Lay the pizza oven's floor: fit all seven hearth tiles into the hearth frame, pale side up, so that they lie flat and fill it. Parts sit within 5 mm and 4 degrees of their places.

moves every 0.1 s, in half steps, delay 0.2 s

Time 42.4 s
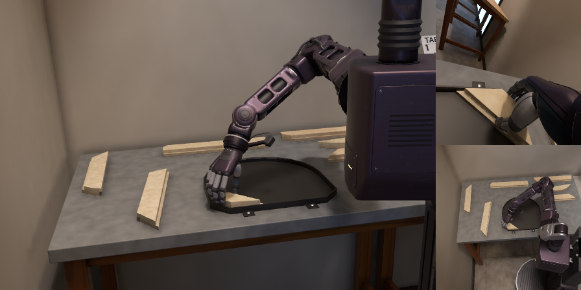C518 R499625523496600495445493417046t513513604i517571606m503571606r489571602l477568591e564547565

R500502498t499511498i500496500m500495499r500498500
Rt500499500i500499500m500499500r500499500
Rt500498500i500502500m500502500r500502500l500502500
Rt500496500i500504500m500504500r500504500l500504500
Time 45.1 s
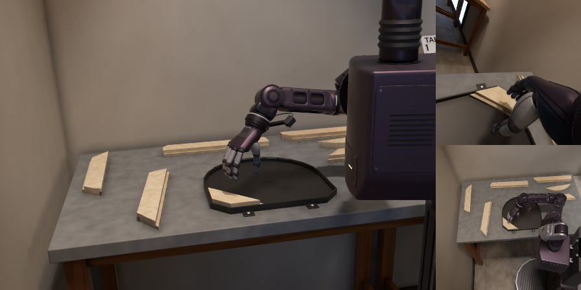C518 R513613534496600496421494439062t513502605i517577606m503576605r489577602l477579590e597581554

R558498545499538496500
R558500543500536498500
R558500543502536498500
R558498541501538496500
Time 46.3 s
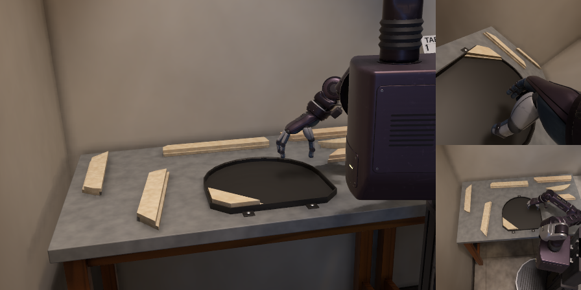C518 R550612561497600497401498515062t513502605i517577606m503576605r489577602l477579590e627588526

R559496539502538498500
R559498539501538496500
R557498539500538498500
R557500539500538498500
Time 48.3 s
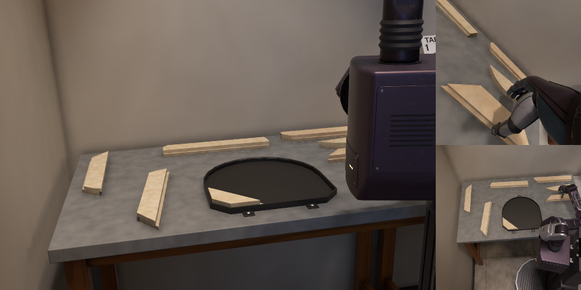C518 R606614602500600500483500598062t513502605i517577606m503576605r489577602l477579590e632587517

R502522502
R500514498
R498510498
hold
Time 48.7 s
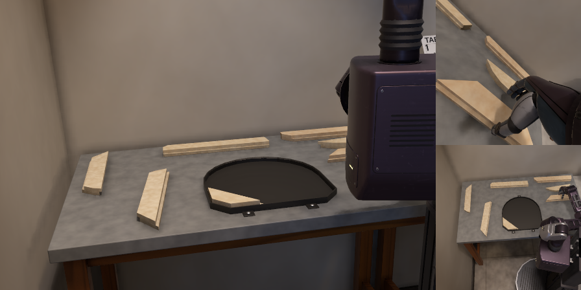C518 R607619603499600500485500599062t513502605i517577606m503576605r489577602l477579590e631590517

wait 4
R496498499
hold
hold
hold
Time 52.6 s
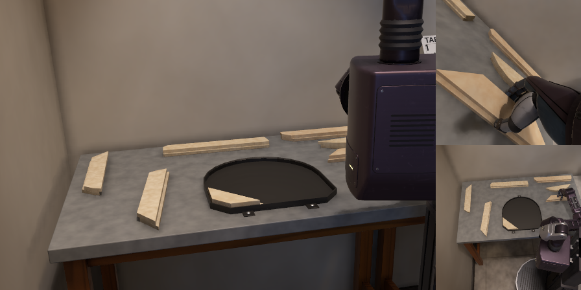C518 R606626603500600499485501599044t513511604i518568606m503569605r489569602l477565592e629593516

hold
R498496500
R498494498
R498490498
R498486498
R498480498
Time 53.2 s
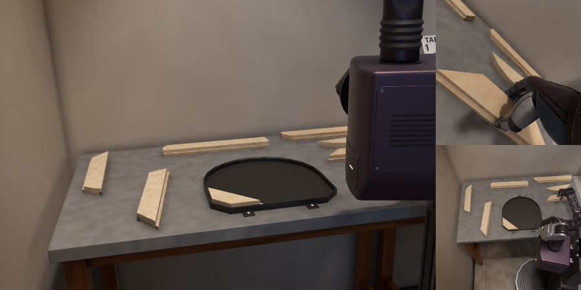C518 R606626603500600499485501599043t513512605i517568605m504568605r489568602l477563592e629593516

R498474498
R498466498
R498464498
R498464496
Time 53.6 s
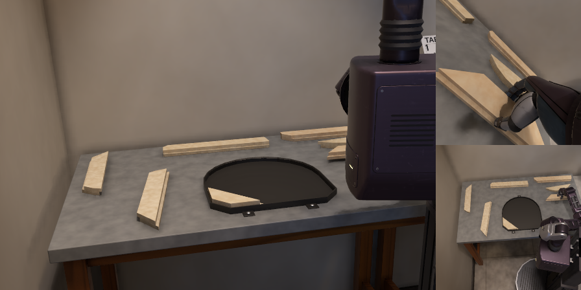C518 R606623603500600499485501599043t513512605i517568605m504568605r489568602l477563592e630591517

R498466496
R498468498
R498476498
R498482498
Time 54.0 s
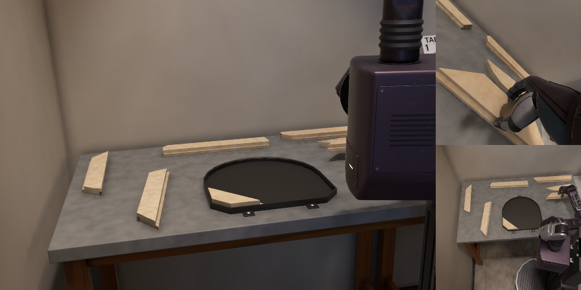C518 R606616603500600499485501599043t513512605i517568605m504568605r489568602l477563592e632588518

hold
R498492498t501537487r501495500
hold
hold
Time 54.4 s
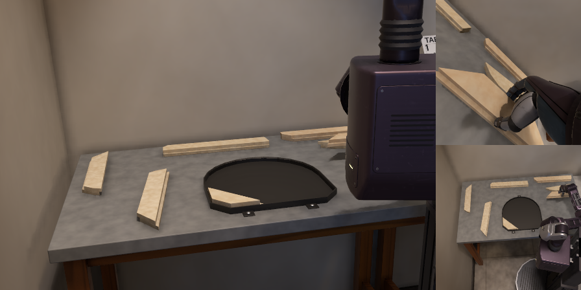C518 R606614603500600499485501599043t513512605i517568605m504568605r489568602l477563592e632587519

R495496495500498500500
R491496491500494500500
R482496488500490500500
R476496485500486500500
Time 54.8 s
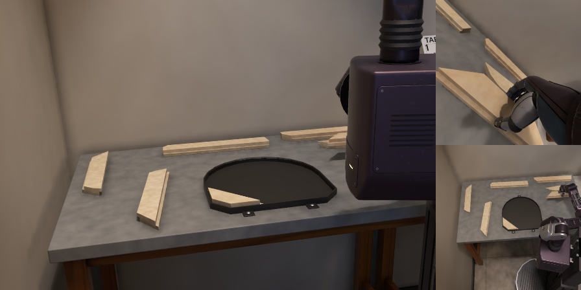C518 R606614603500600499484501599043t513512605i517568605m504568605r489568602l477563592e632587518

R467496478500478500500
R460496471498472502500
R453494466498470502500
R449492464498468502500
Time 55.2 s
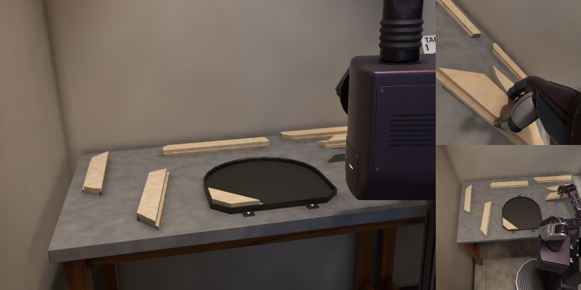C518 R601614600500600499472501596043t513512605i517568605m504568605r489568602l477563592e632587517

R449494462498466502500
R449496462498464502500
R449496462498466502500
R449494462498466502500
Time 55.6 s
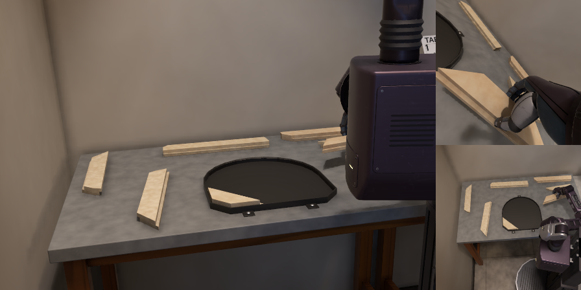C518 R590613592499600498449501586043t513512605i517568605m504568605r489568602l477563592e633588516

R449494464498464502500
R449496466498464502500
R449496466499466504500
R449494464499466504500
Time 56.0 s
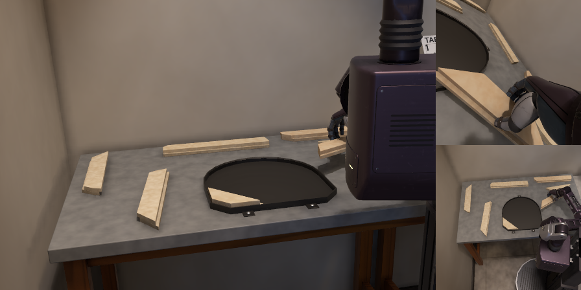C518 R581613585498600497431501573043t513512605i517568605m504568605r489568602l477563592e633588516

R449494462501466504500
R447494464500466502500
R447494466500466502500
R445494467499466504500
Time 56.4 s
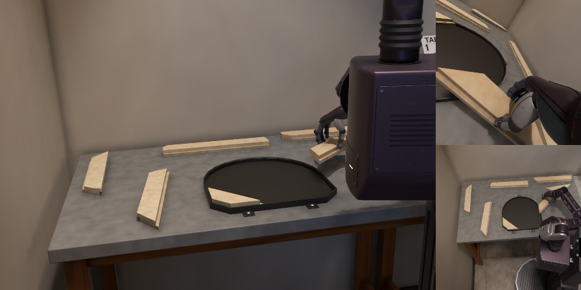C518 R570613577496600496415499552043t513512605i517568605m504568605r489568602l477563592e631588518

R449496466499466504500e493492521
R449498464501466504500e497480525
R449498464501466504500
R447496462501466504500
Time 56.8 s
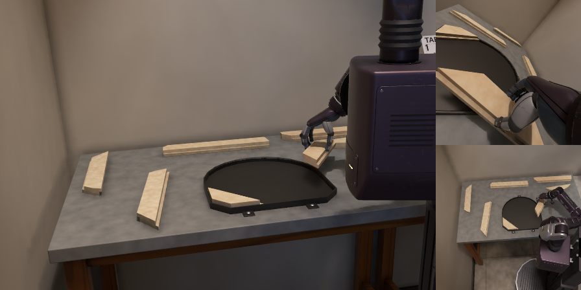C518 R561613572495600494406498533043t513512605i517568605m504568605r489568602l477563592e630587522

R447494462499464504500
R449494464501466504500
R453494466501466504500
R451494464501466504500
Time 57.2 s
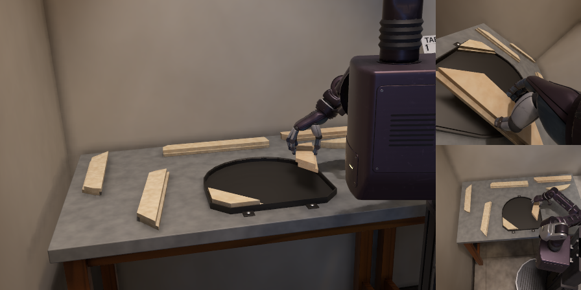C518 R551613564494600493401495509043t513512605i517568605m504568605r489568602l477563592e626587528

R449494464501466504500
R447496464501466504500
R447498464501466504500
R449498464501466504500
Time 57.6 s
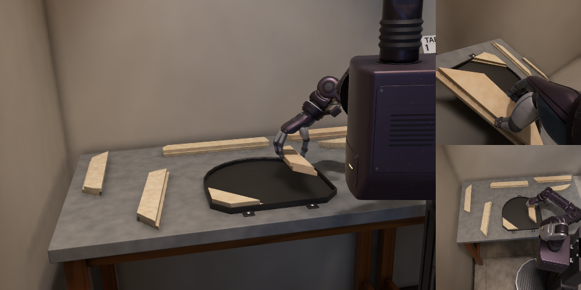C518 R540612556493599492402492482043t513512605i517568605m504568605r490568602l477563592e621587535

R449496464501466504500
R451494462501466506500e463490539
R451494464501466506500e465478543
R451496464501466506500e462468547
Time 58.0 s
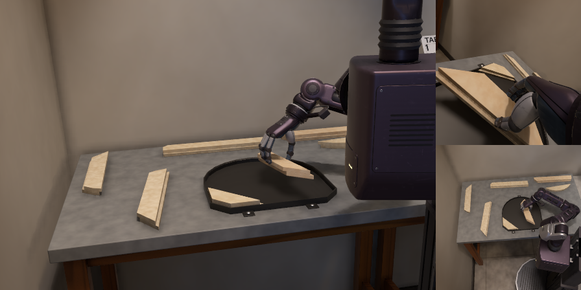C518 R531612550493599491408490462043t513512605i517568605m504568605r490568602l477563592e613586542

R449496466503466506500
R449494466503466506500
R449494466501466506500
R454496468501468506500t501537487i501479495m499488497r500494499
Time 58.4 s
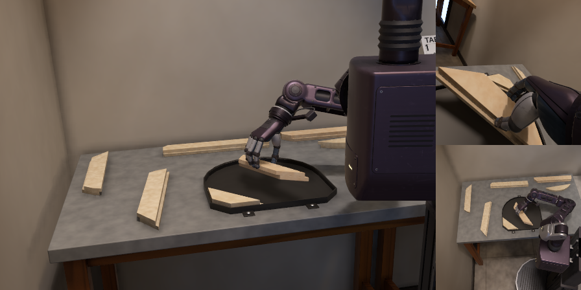C518 R521612543491599490420487441043t513512605i517568605m504568605r490568602l477563592e604581551

R458500471502470504500
R464502474502474504500
R471508477501480504500e464478521
R480512482501486504500
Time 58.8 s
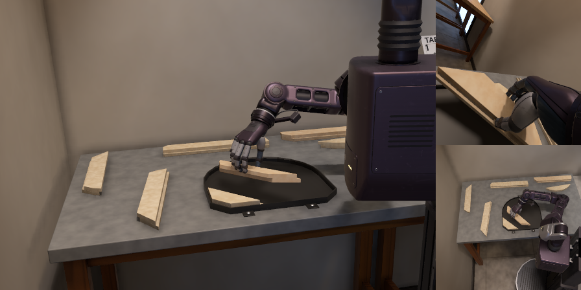C518 R512612537491599489436485425043t512512605i518567605m503568605r489568602l477563592e594577558

R489516489500492502500
R493518495e492510499
R498516496
R499512496
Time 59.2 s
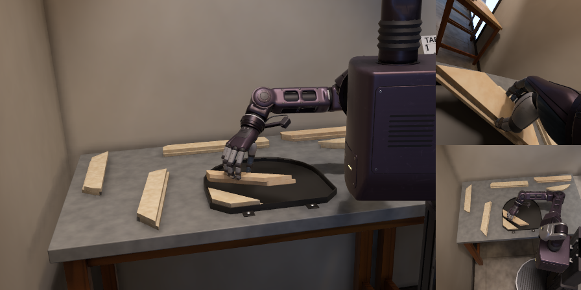C518 R509616534490599488443484419043t511512604i519567605m503568605r489566602l477563592e590576559

R499506496
R500502498
Rt504537487i499480496m501487497
hold
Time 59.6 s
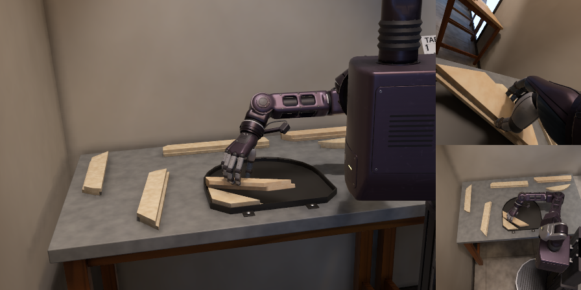C518 R508619534490599488443484419043t511512604i519567605m503568605r489566602l477563592e589577559

hold
hold
hold
R502496498t505537488i499479496
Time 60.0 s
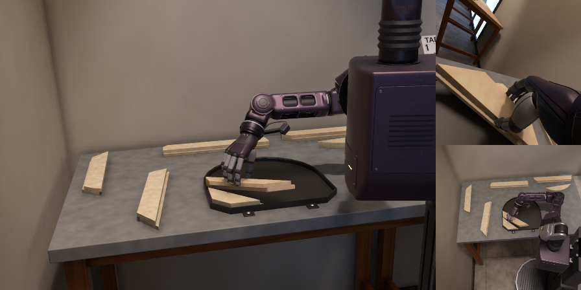C518 R508619534490599488443484419043t511512604i519568605m503569605r489566602l477563592e590577559

hold
hold
hold
R499498496
R500498498502500502500
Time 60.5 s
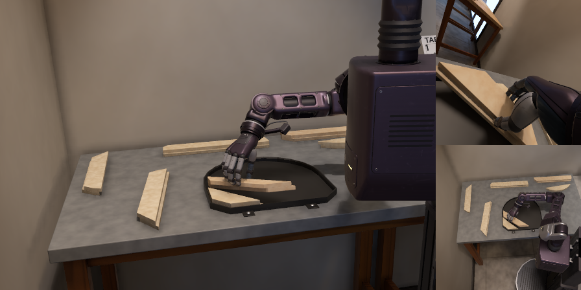C518 R508619534490599488443484419043t513512605i519568605m503568605r490565602l477563592e590577559

R500498498502502504500
R500498498503502506500
R500500498505504507500
R500500498505504509500
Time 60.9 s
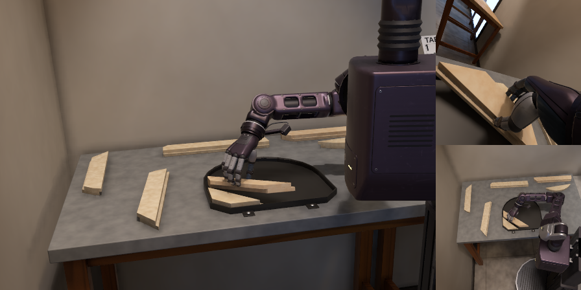C518 R508619534487599489443484420043t513512605i519568605m503568605r490565602l477563592e591578558

R499500496505504509500
R499500496505504509500
R501502496503504508500
R502502498503504506500
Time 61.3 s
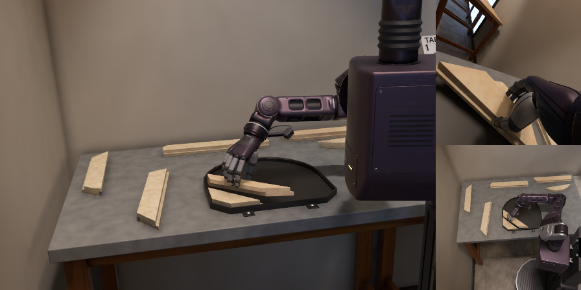C518 R508620534481598493442483421043t514512605i519568605m503568605r490565602l477563592e594581556

R500504498502502504500
R499506496
R499506496
R499504496
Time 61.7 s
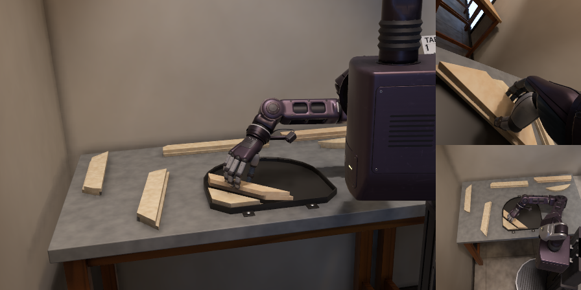C518 R508622534478597494441482421043t514512605i519568605m503568605r490565602l477563592e595582555

R498502496
hold
hold
hold
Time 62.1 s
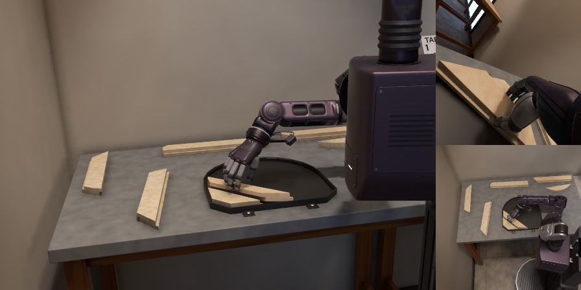C518 R508622534478597494441482421043t513512605i519568605m503568605r490565602l477563592e595582555

Rt502537487
R500498498500500502500
R500498498502500502500
R498500500502498504500
R498500500502498504500
R498500500502498504500
R500500498
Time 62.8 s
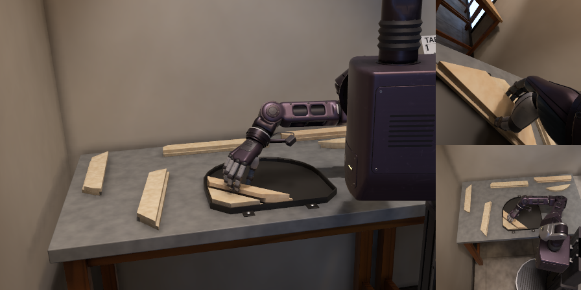C518 R508623534476597495442482421043t513512605i519568605m503568605r489565602l477563592e595583555

hold
R499498496
R499498496
hold
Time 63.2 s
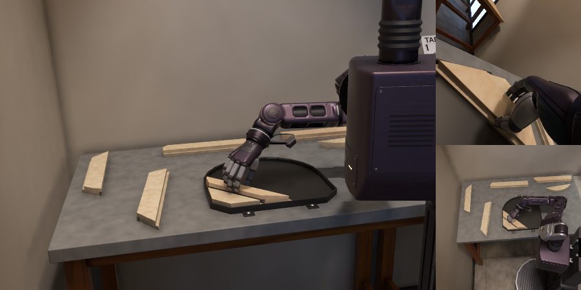C518 R507623534475597496443482420043t513512605i519568605m503568605r489565602l477563592e595583554

R500500498
hold
hold
hold
R498498498
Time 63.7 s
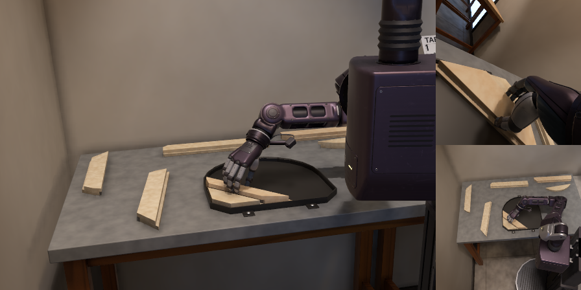C518 R507624534476597496443482420043t513512604i519568605m503568606r489565602l477563592e595583554

hold
R498498496
hold
hold
R498498496
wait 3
R499502496t500520496i499489498m500493498r500498500
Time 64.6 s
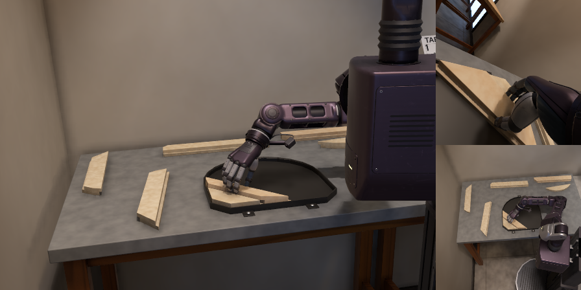C518 R507624534476597496443482420043t513512604i519568605m503568606r489565602l477563592e595583555

Rt500499500i500499500m500499500r500499500
Rt500498500i500502500m500502500r500502500l500502500
R500500498t500496500i501504500m500504500r500505500l500505500
Rt500489499i500510500m500509500r500510500l500511500
Rt500492500m500505500r500508500l500511500
Rt500496500i499502500m500501500
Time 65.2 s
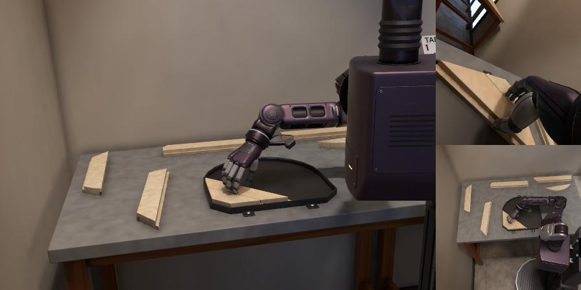C518 R507624533475597496443482420050t513509604i519571605m503571606r489568602l477567592e595583555

Rt500501501i499497500
Rt500502500
Rt500502500
hold
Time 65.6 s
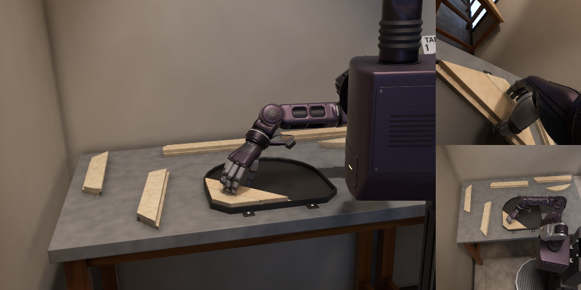C518 R507624533475597496443482420059t513503605i518575606m503574606r489575602l477576591e595583555

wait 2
R498496498t500498500i500502500m500503500r500502500l500502499
R500492498
R500482498r500502500
R501474496502498498500
R498464498501498494500
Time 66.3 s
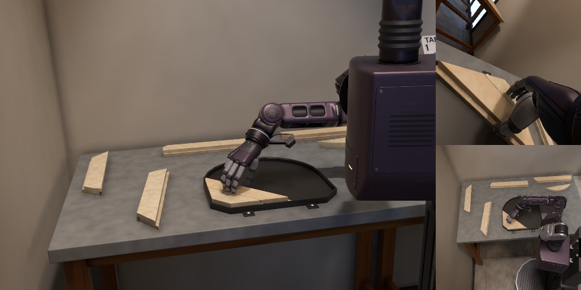C518 R507622533475597496442482420061t513503605i518576606m503577606r489576602l477575592e595583555

R496456499503500490500
R494444499504500483500
R496436497505500477500
R496438497505500473500
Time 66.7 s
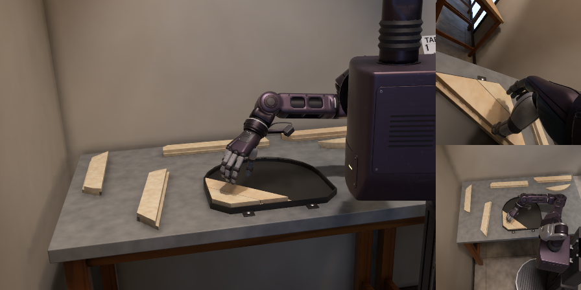C518 R507612533484599498442489419061t513502605i518576606m503577606r489577602l477575592e592578558

R496448497503500475500
R496460497502500482500
R498474496503500490500
R500488498
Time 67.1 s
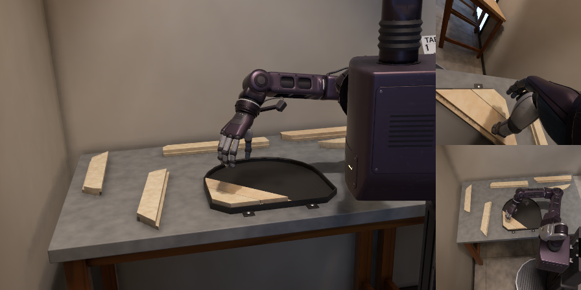C518 R507603533498600500441499419061t513502605i518576606m503577606r489577602l477575592e584568563

R500496498500500498500
hold
hold
hold
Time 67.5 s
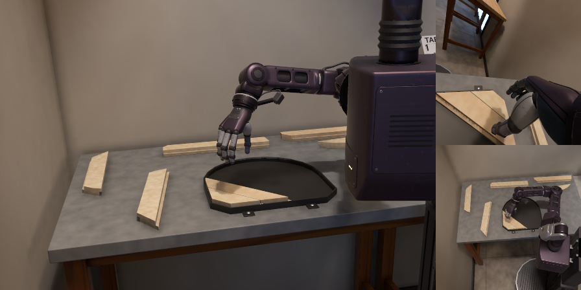C518 R507601533500600500441500419061t513502605i518576606m503577606r489577602l477575592e583567563

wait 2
R498500498500502500500
R496502499498504500500
R492506497498506498500
R488508498496508499500e494506499
R484510498494512499500e492514499
